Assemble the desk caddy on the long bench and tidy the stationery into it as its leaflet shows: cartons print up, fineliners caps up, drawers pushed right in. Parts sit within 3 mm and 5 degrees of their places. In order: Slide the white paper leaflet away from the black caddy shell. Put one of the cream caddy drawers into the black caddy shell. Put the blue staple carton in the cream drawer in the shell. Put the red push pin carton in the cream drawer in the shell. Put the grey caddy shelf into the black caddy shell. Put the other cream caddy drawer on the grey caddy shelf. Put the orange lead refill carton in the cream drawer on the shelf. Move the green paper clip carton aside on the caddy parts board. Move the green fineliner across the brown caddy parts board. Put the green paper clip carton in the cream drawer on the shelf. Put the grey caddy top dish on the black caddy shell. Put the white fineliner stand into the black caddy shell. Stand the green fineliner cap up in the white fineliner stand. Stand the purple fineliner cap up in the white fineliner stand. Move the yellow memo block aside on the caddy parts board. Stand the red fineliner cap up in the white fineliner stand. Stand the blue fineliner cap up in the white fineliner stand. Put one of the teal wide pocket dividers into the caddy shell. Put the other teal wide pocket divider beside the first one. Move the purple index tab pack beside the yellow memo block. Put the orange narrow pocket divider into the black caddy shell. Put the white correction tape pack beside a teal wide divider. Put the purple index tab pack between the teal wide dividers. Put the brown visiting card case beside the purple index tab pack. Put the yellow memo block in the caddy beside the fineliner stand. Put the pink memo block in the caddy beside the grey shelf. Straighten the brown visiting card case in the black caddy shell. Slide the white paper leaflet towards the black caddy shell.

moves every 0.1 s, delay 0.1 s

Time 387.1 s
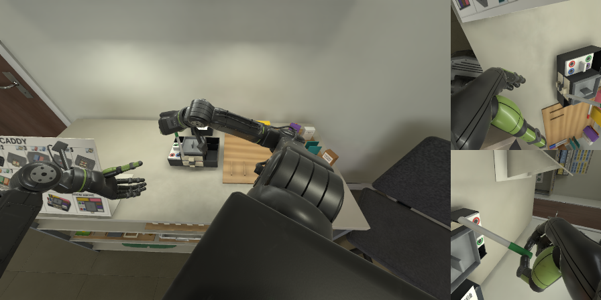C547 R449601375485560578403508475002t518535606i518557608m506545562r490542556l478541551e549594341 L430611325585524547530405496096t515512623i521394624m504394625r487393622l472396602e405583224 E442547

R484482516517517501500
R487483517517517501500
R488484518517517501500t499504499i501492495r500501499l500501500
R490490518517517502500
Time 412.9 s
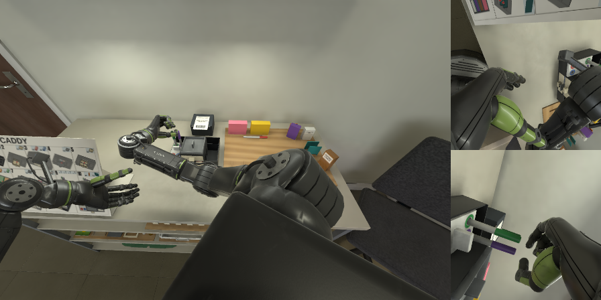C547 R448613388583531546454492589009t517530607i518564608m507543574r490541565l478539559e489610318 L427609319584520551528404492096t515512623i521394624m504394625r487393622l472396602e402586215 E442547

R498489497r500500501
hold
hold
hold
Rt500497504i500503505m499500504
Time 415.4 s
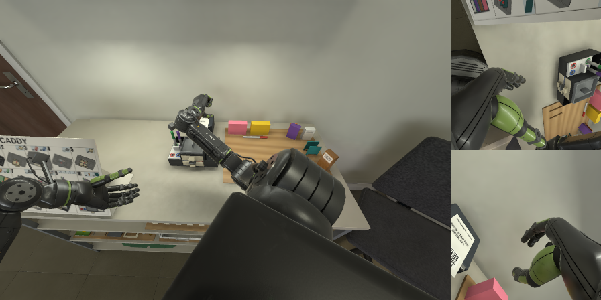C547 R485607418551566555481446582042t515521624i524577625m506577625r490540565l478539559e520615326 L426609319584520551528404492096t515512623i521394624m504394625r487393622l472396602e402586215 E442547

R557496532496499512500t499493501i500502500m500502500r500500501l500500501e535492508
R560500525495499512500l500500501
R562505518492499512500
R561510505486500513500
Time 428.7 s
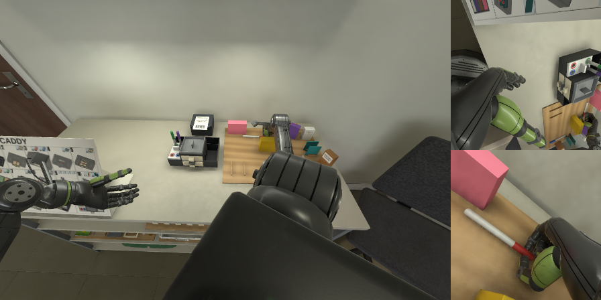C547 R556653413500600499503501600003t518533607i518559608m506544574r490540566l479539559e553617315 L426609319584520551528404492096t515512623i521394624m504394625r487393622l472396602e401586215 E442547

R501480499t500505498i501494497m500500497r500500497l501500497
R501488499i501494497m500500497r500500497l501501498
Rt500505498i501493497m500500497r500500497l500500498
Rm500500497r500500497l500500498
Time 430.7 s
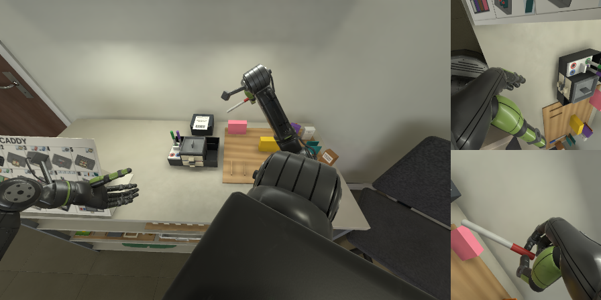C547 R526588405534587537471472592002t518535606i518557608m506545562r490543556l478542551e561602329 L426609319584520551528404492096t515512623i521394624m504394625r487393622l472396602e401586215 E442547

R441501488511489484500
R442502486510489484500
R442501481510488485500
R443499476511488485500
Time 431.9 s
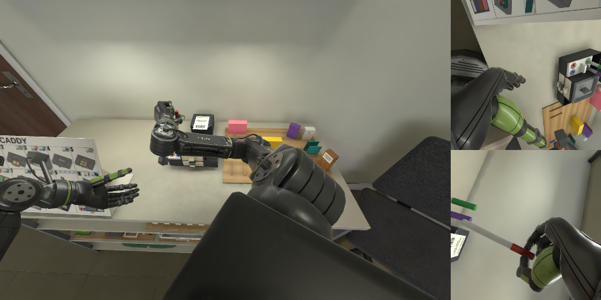C547 R451590378539524589410490542002t518535606i518557608m506545562r490543556l478542551e522602340 L426609319584520551528404492096t515512623i521394624m504394625r487393622l472396602e402586215 E442547

R471529486503490491500
R485532492501494495500t500504499i502493495
R496530496500497498500e504505495
R501523498
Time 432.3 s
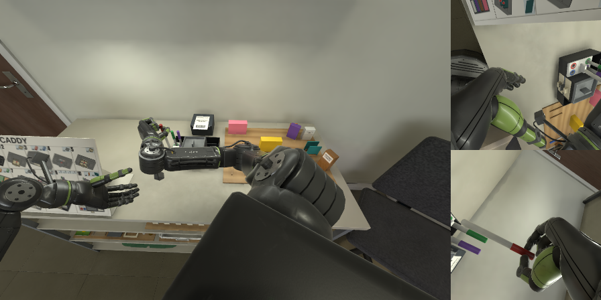C547 R440601374531517594405500531002t518534606i518557608m506545562r490543556l478542551e520605337 L427609319584520551528404492096t515512623i521394624m504394625r487393622l472396602e402586215 E442547

R501510499
hold
hold
R501498498
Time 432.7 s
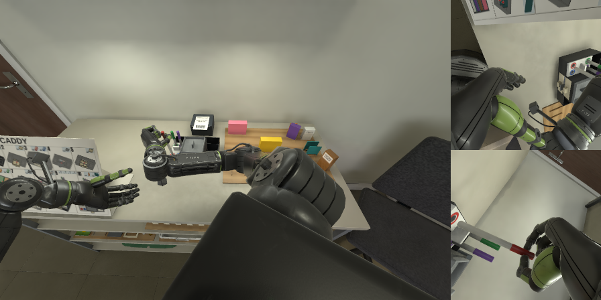C547 R439608373530517594405500530002t518534606i519557608m506545562r490543556l478542551e521606336 L426609319584520551528404492096t515512623i521394624m504394625r487393622l472396602e402586215 E442547

R502500499500500501500
R504504502499500504500
R505505503499500505500
hold
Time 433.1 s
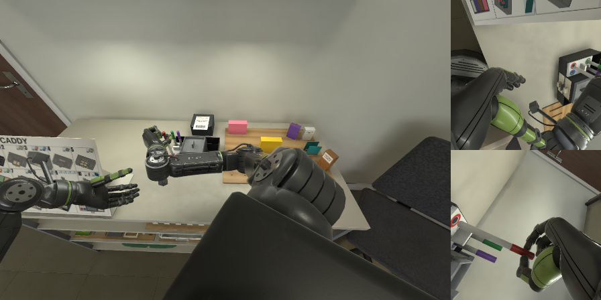C547 R440609374529519594405497530002t518534606i519557608m506545562r490543556l478542551e522606336 L426609319584520551528404492096t515512623i521394624m504394625r487393622l472396602e402586215 E442547

hold
hold
hold
R499499498
hold
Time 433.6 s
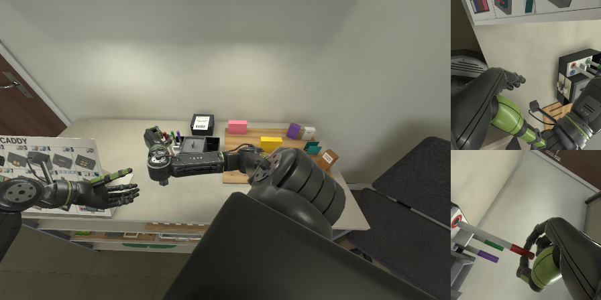C547 R441610374529519594405496530002t518534606i519557608m506545562r490543556l478542551e523607336 L426609319584520551528404492096t515512623i521394624m504394625r487393622l472396602e402586215 E442547

R500500499
R500501499
R500502499
R500503498
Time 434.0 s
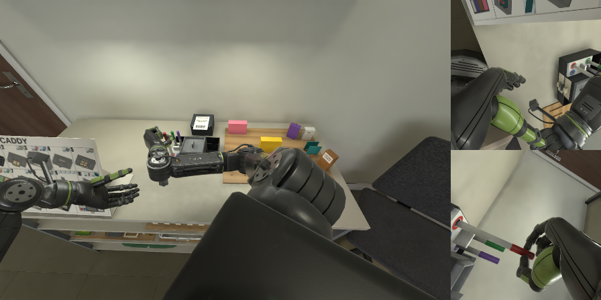C547 R440611374529519594405496530002t518534606i519557608m506545562r490543556l478542551e523607336 L426609319584520551528404492096t515512623i521394624m504394625r487393622l472396602e402586215 E442547

R501503498
R501502499
R501502499
R501502499
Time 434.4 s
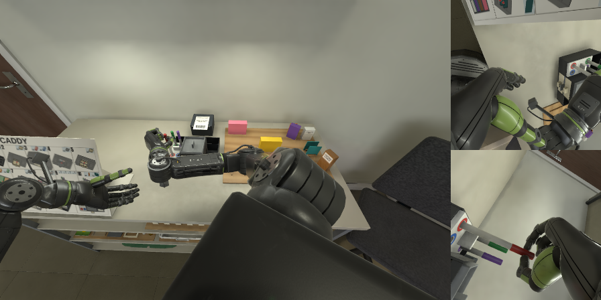C547 R440612374529519594405496530002t518534606i519557608m506545562r490543556l478542551e523607335 L426609319584520551528404492096t515512623i521394624m504394625r487393622l472396602e402586215 E442547

R500501499
hold
hold
hold
R501505498
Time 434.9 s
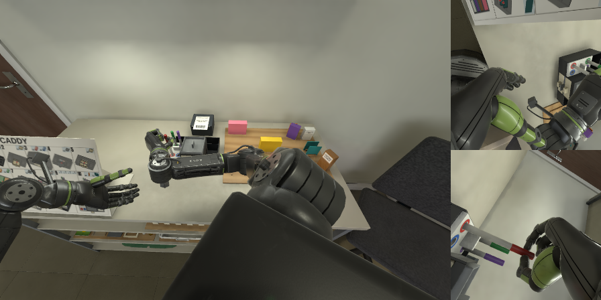C547 R440613374529519594405496530002t518534606i519557608m506545562r490543556l478542551e524608335 L426609319584520551528404492096t515512623i521394624m504394625r487393622l472396602e402586215 E442547

R501511498
R501513498
R500512498
R500512498
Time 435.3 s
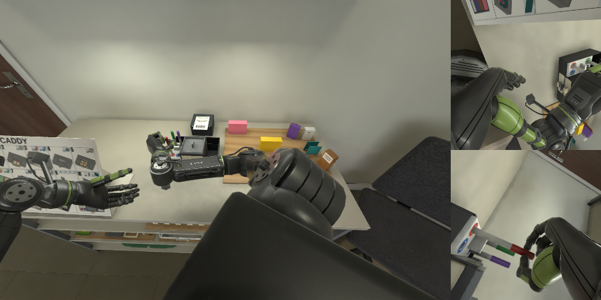C547 R440617374529519594405496530002t518534606i519557608m506545562r490543556l478542551e524609334 L426609319584520551528404492096t515512623i521394624m504394625r487393622l472396602e402586215 E442547

R500510498
R500505499
hold
hold
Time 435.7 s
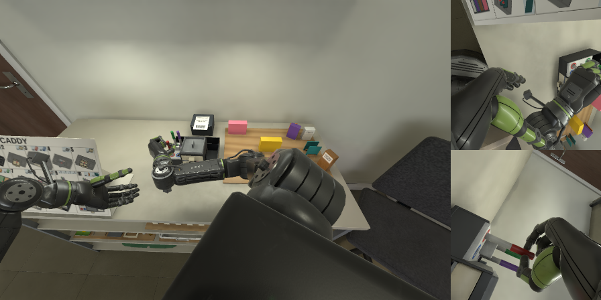C547 R440622374529519594405496530002t518534606i519557608m506545562r490543556l478542551e524610333 L426609319584520551528404492096t515512623i521394624m504394625r487393622l472396602e402586215 E442547

Rt501503499i500494496
Rt500501500i500498499
R501499498t500499500i500501500
Rt500496501i500503500
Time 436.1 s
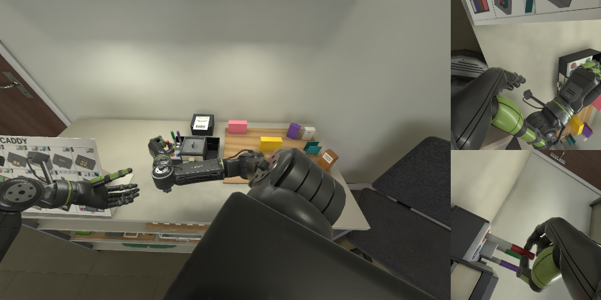C547 R440622374529519594405496530003t518534606i519558608m506545562r490543556l478542551e524610333 L426609319584520551528404492096t515512623i521394624m504394625r487393622l472396602e402586215 E442547

Rt500495501i500505500
hold
Rt500499499i500504500m500499505r500499502l500499501
Ri499502500m500499506r500498506l501498506
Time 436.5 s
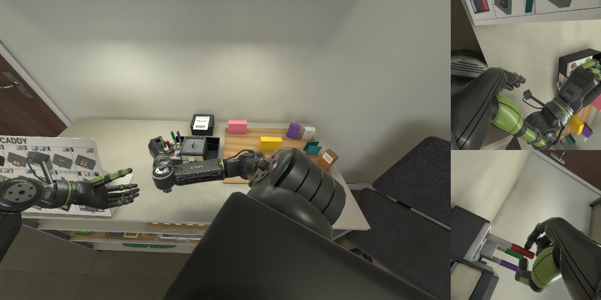C547 R440622374529519594405496530010t518529607i519562608m506545562r490543556l478542551e524610333 L426609319584520551528404492096t515512623i521394624m504394625r487393622l472396602e402586215 E442547

R500498499m500501507r500498504l500499504
Rm500500506r500497504l500499503
Rm500500505r500498504l501498503
Rm500499504
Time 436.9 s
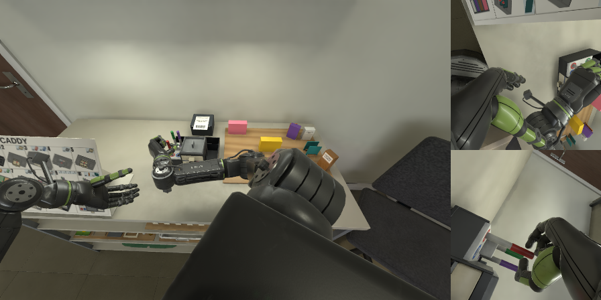C547 R440622374529519594405496530010t518529606i518564608m506545570r490540561l478540555e524610333 L426609319584520551528404492096t515512623i521394624m504394625r487393622l472396602e402586215 E442547

hold
R500497498r500501502l500500501
R500489496
R500480493l500501501
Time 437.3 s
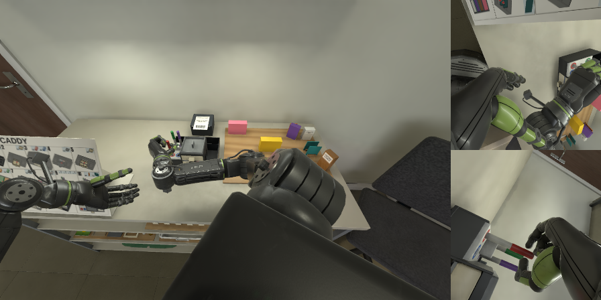C547 R440622374529519594405496530010t518529606i518564608m506544574r490539564l479538558e524610333 L426609319584520551528404492096t515512623i521394624m504394625r487393622l472396602e402586215 E442547

R499474491
R498474491r500500501l500501501e493494506
R499483495e495495505
R500493498
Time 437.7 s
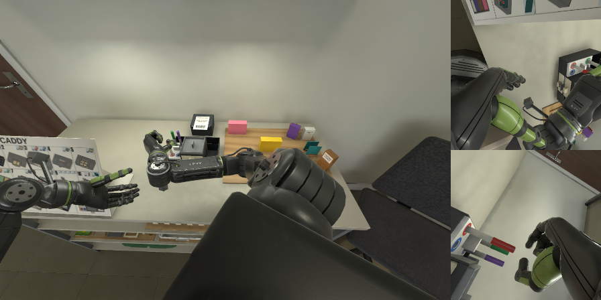C547 R440612371529520594405496530010t518529606i518564608m506544574r490540566l479539559e522608334 L426609319584520551528404492096t515512623i521394624m504394625r487393622l472396602e402586215 E442547

hold
hold
R507497501500502507500t499498500i499503499
R515496504500504514500
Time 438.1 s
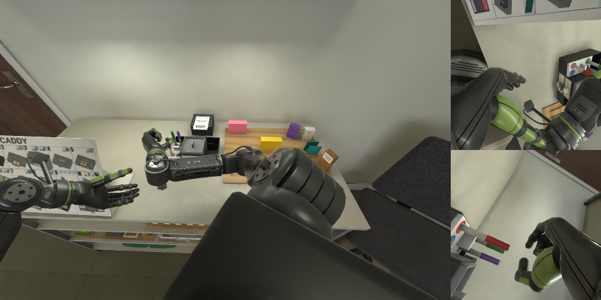C547 R440611371529520594405496530010t518529606i518564608m506544574r490540566l478539559e522608335 L426609319584520551528404492096t515512623i521394624m504394625r487393622l472396602e402586215 E442547

R525497509500507520500i500502500
R532499513500509524500
R539502516499511526500
R544505518499513527500
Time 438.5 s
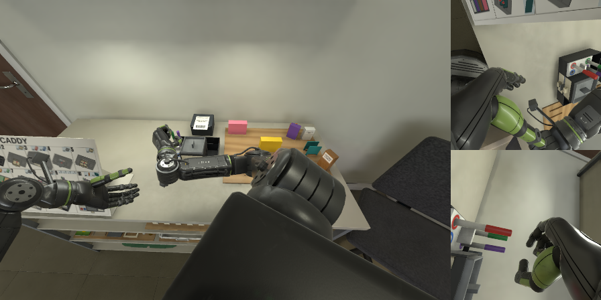C547 R452611376531531590416465541013t517527606i518567608m506544574r490540566l478539559e535609333 L426609319584520551528404492096t515512623i521394624m504394625r487393622l472396602e402586215 E442547

R548507518499514527500e531498495
R551507516499515527500e532496495
R554506515499516527500
R556506513498516527500
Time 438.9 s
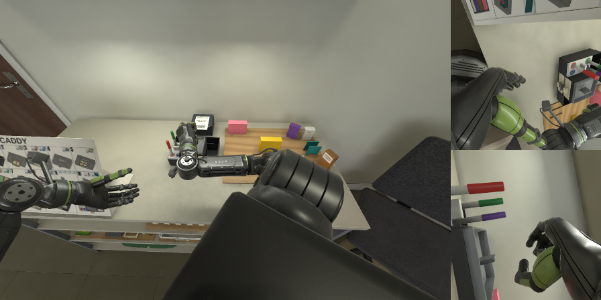C547 R474615384534546582447437557013t517527606i518567608m506544574r490540566l478539559e550607330 L426609319584520551528404492096t515512623i521394624m504394625r487393622l472396602e402586215 E442547

R558507511498517526500
R561509510498517525500
R562509507497517525500e535492483
R564508505497518525500e534492479
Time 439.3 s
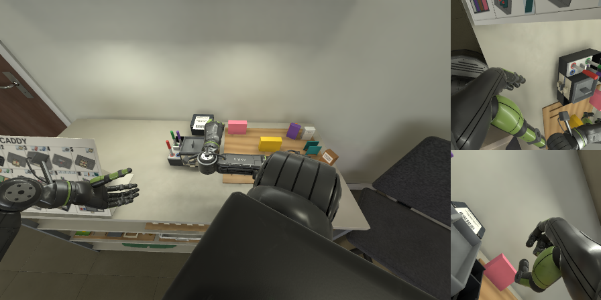C547 R496619388531560574484427566013t517527606i518567608m506544574r490540566l478539559e561605325 L426609319584520551528404492096t515512623i521394624m504394625r487393622l472396602e402586215 E442547

R564507504497519523500
R565507502496519523500
R564509497496519523500e525502462
R563510493495520522500e520504459
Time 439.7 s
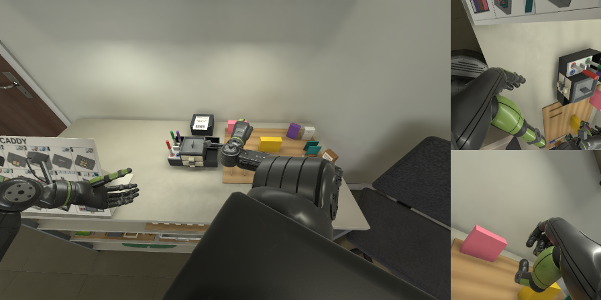C547 R527623390523576561535435567013t517527606i518567608m506544574r490540566l478539559e579603309 L426609319584520551528404492096t515512623i521394624m504394625r487393622l472396602e401586215 E442547

R563509490495520522500e516505457
R563509486495520522500e513505457
R563510479495521520500e509505456
R561511473495522519500e505504457
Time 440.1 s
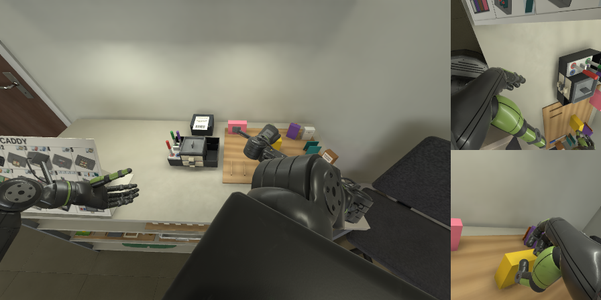C547 R554628385512586550572458555013t517527606i518567608m506544574r490540566l478539559e584605290 L426609319584520551528404492096t515512623i521394624m504394625r487393622l472396602e401586215 E442547

R555511468495522518500e501504461
R549512465494522516500e498504465
R547514461494522514500e497503467
R546515459494521511500e496502468
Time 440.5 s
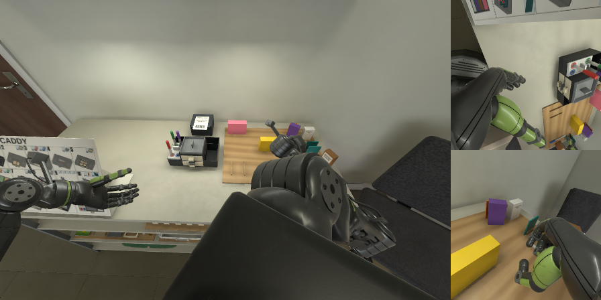C547 R575633373504591541593482532013t517527606i518567608m506544574r490540566l478539559e584606277 L426609319584520551528404492096t515512623i521394624m504394625r487393622l472396602e401586216 E442547

R542517458494520509500e495501470
R535517461495517507500e495499474
R527514470496513504500
R519511479496509502500
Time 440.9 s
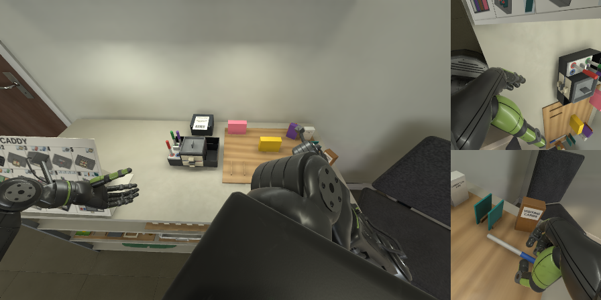C547 R593641355500595533600498504013t517527606i518567608m506544574r490540566l478539559e582606263 L426609319584520551528404492096t515512623i521394624m504394625r487393622l472396602e401586216 E442547

R510506489498505501500
hold
R499499499
hold
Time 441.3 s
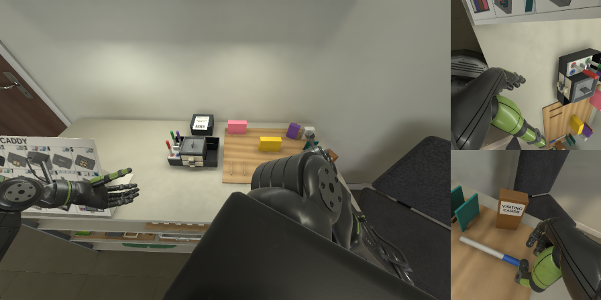C547 R599644349501596530600500496013t517527606i518567608m506544574r490540566l478539559e581606260 L426609319584520551528404492096t515512623i521394624m504394625r487393622l472396602e401586216 E442547

hold
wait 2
R499499500
hold
hold
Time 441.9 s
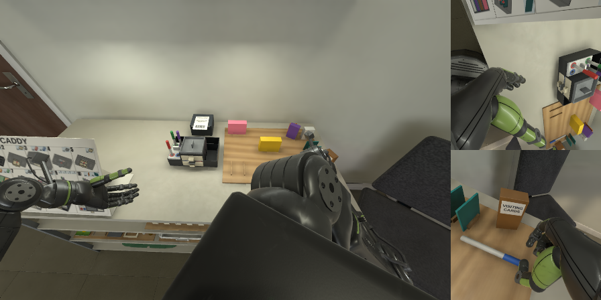C547 R598644349501596530600500496013t517527606i518567608m506544574r490540566l478539559e581606260 L426609319584520551528404492096t515512623i521394624m504394625r487393622l472396602e401586216 E442547

hold
R496501501500501500500
R493504503
R494510503
R497517501
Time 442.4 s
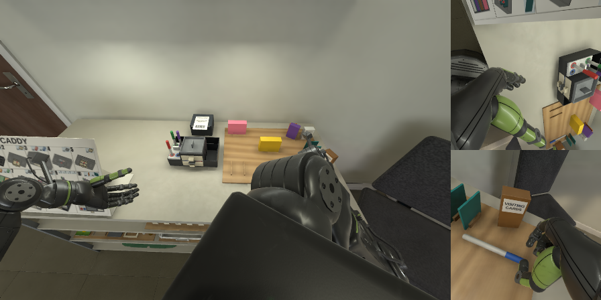C547 R596646350501596529600500495013t517527606i518567608m506544574r490540566l478539559e580608261 L426609319584520551528404492096t515512623i521394624m504394625r487393622l472396602e401586216 E442547

R500518500e497503501
R500515500e498502501
R501508499e499501501
R500502499
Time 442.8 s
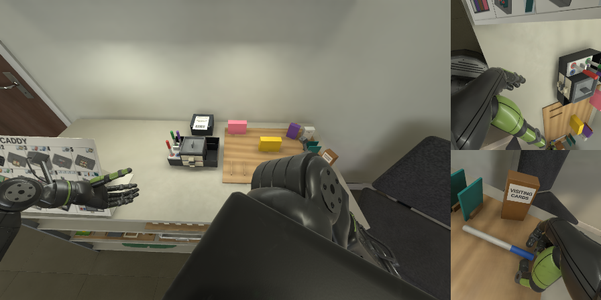C547 R596653351501596529600500495013t517527606i518567608m506544574r490540566l478539559e579609261 L426609319584520551528404492096t515512623i521394624m504394625r487393622l472396602e401586216 E442547

hold
hold
Rt500505500i500495500
hold
Rt501504500i501495500
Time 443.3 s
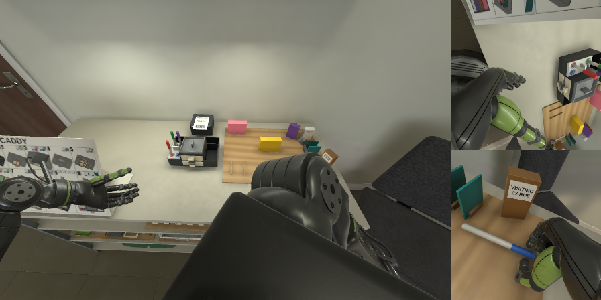C547 R596654351501596529600500495010t517530606i518564608m506544574r490540566l478539559e578609261 L426609319584520551528404492096t515512623i521394624m504394625r487393622l472396602e401586216 E442547

Ri501495500
Rt501501500i501495500
Rt500502500i500495500
Rt499503500i500495500
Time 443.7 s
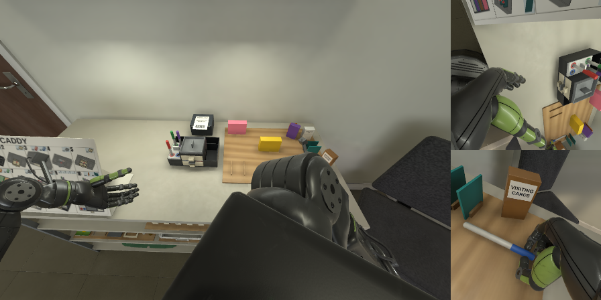C547 R596654351501596529600500495003t518533606i519558608m506544574r490540566l478539559e578609261 L426609319584520551528404492096t515512623i521394624m504394625r487393622l472396602e401586216 E442547

Rt500500499i500498499
Rt500502498i501496497m500500499r500501498l500500499
Rt501505497i501495496m500500497r500500497l501500497
Rr500500497
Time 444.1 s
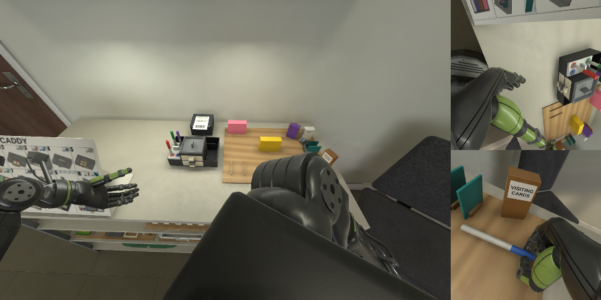C547 R596654351501596529600500495002t518533606i519557608m507544573r490540565l478539559e579609261 L426609319584520551528404492096t515512623i521394624m504394625r487393622l472396602e401586216 E442547

Rt500503499m500500497r500500497l501501497
Rt500500501i501497498m500500497r500500497l501500498
Rt500499501m500500497r500500497l500500498
Rm500500497r500501497l500500498
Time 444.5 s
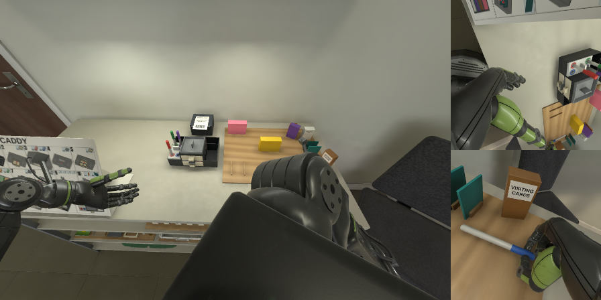C547 R596654351501596529600500495002t518534606i519558608m507544569r490540561l479540555e579609261 L426609319584520551528404492096t515512623i521394624m504394625r487393622l472396602e401586216 E442547

R500496499l500501499
R499491500i500497498
R499485500
R500480500
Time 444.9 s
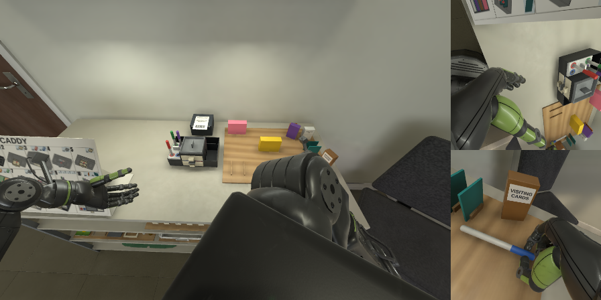C547 R596650351501596529600500495003t518533606i518557608m507544567r490541559l479540554e579609262 L426609319584520551528404492096t515512623i521394624m504394625r487393622l472396602e401586216 E442547

R500483500
R500491500
R500497499
hold
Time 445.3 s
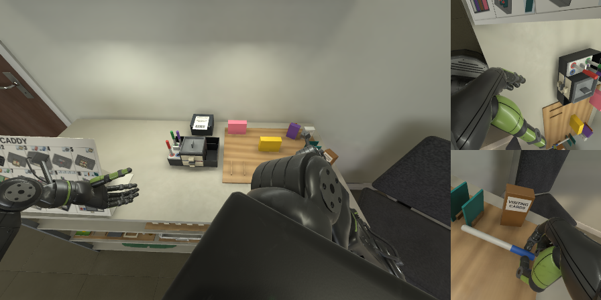C547 R596646351501596529600500495003t518533606i518557608m507544567r490541559l479540554e580608262 L426609319584520551528404492096t515512623i521394624m504394625r487393622l472396602e401586216 E442547

hold
R500483506500494499500
R500466514500487498500e518482508
R500452519500482498500e520479511
R500443521500478498500e510491514
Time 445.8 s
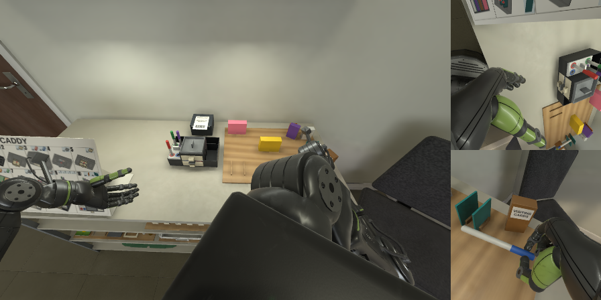C547 R596639354500596529600499504003t518533606i518557608m507544567r490541559l479540554e584604264 L426609319584520551528404492096t515512623i521394624m504394625r487393622l472396602e401586216 E442547

R500440521500477498500e504499519
R501441520500477498500t500501499e506496523
R501442521500476497500e510489526
R500446521500477497500e510488529
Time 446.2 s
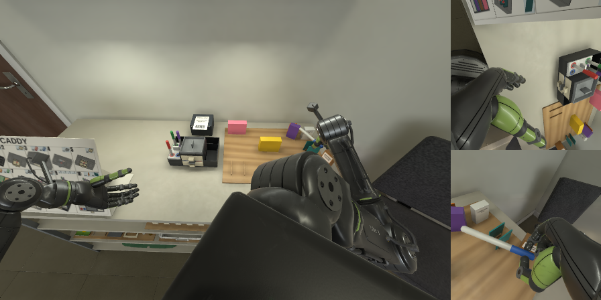C547 R596614364493596528593496538002t518533606i518557608m507544567r490541559l479540554e588601272 L426609319584520551528404492096t515512623i521394624m504394625r487393622l472396602e401586216 E442547

R498453520501477496500e508489528
R495462518502477495500e502496525
R490473514504477494500
R485484511505477493500
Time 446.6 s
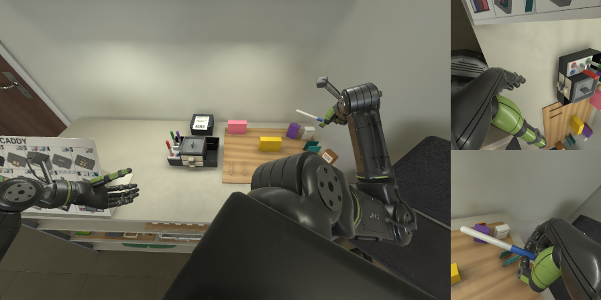C547 R595593373489596525573491568002t518534606i518557608m507544567r490541559l479540554e591597284 L426609319584520551528404492096t515512623i521394624m504394625r487393622l472396602e401586215 E442547

R483492509506478492500i501496498m500500499l500500499
R483496509506478492500i501497498
R484499508506478492500
R484499508506478492500
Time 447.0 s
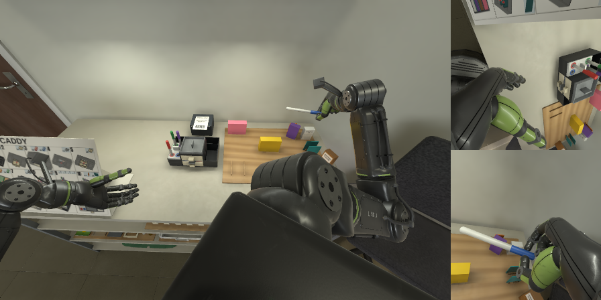C547 R589589378491595529544478587002t518534606i519557608m507544566r490541559l479540553e591597284 L426609319584520551528404492096t515512623i521394624m504394625r487393622l472396602e401586215 E442547

R482499507506479492500i500496498r499501500
R479499507506479491500i500497498
R477499507507479491500
R475498507507479491500
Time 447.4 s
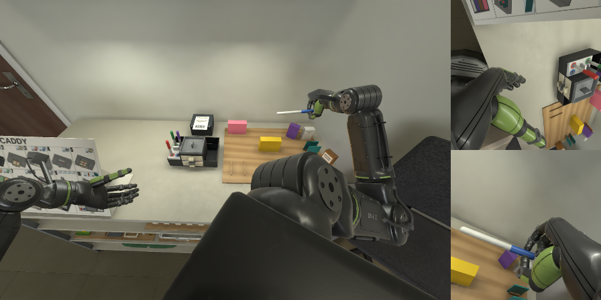C547 R581589382493594534510466594002t518534606i518557608m507544566r490542559l479540553e590598283 L426609319584520551528404492096t515512623i521394624m504394625r487393622l472396602e401586215 E442547

R475499506507479491500i501496498
R474500505508479491500i501497498r500500499
R471500506508479491500i501496498
R469499507509479491500t500502499m500501499l500501499
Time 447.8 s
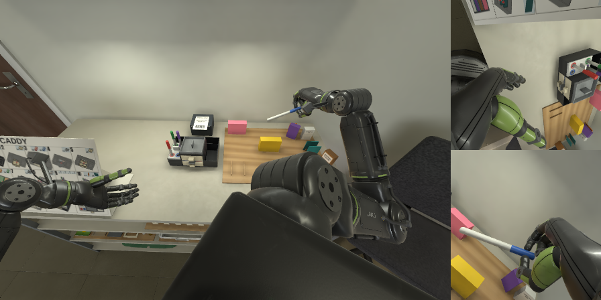C547 R570589386494590542475458587002t518534606i519557608m507544566r490542559l478540553e590598283 L426609319584520551528404492096t515512623i521394624m504394625r487393622l472396602e401586215 E442547

R469498506509480491500t500501500m500501498r500501499
R468499504509481490500t500502499
R466499504510480490500t500501500r500501499
R464499504510480491500
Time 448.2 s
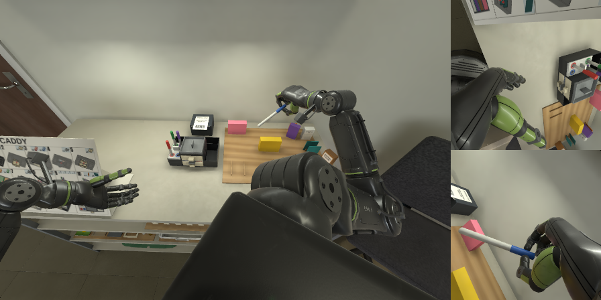C547 R556589389493585552443454568002t518534606i519557608m507545564r490543558l478541552e590598287 L426609319584520551528404492096t515512623i521394624m504394625r487393622l472396602e401586215 E442547

R463499504510480491500t500502499i501495496m500500499r500500499l500500499
R461498503511480492500i501494496r500500499
R460498500512481493500t500503498
R458500497513481494500
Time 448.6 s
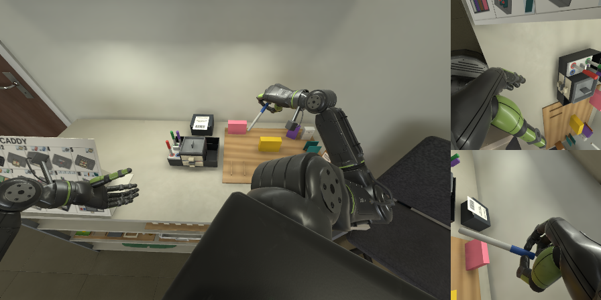C547 R539589392487577562420455540002t518534606i519557608m507545563r490543557l478541551e588598293 L426609319584520551528404492096t515512623i521394624m504394625r487393622l472396602e401586215 E442547

R456501496514481495500r500501499
R454500495514480496500
R454499493514480497500
R455499491515481498500
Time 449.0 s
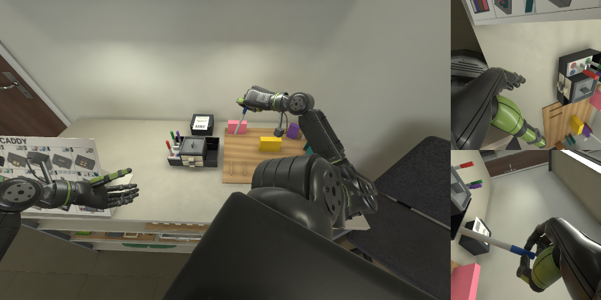C547 R516589391471564572409458500002t518535605i519557608m507545563r490543556l478541551e583601301 L426609319584520551528404492096t515512623i521394624m504394625r487393622l472396602e401586215 E442547

R455499489514481499500
R452498488514480498500
R452498485514480498500
R453499481514480497500e487500520
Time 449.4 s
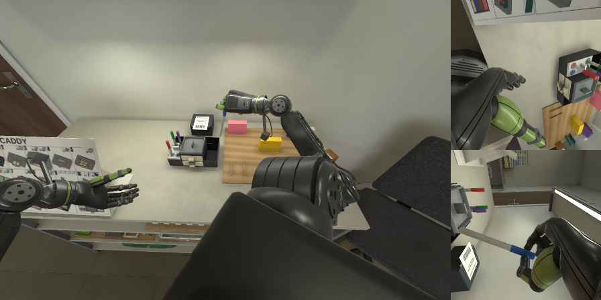C547 R498589388454551573412464470002t518535605i519558608m507545563r490544556l478541551e579604307 L426609319584520551528404492096t515512623i521394624m504394625r487393622l472396602e401586215 E442547

R451499476513480496500e488496522
R448499474513480496500e485494527
R446501475513480496500e482493530
R445504478512481496500e477491533
